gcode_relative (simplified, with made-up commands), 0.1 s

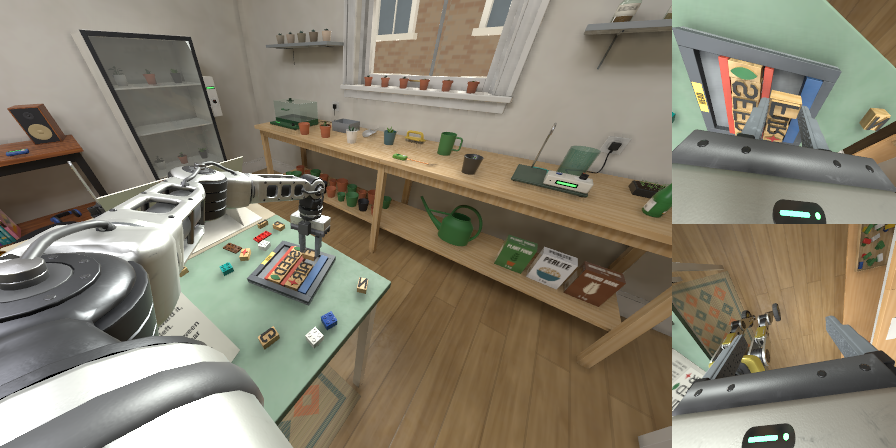R 312 -345 1241, 0 0 -100, 0 -100 0, 110. L 458 459 888, -17 -5 -98, 30 -96 0, 41. Base. Head 40 36. Camera 107 56 1374, 62 52 -59, 64 -77 0

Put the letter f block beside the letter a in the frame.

T2 G91 G1 X0.0 Y0.0 Z-3.0 A0.0 B0.0 C0.0 S31.0
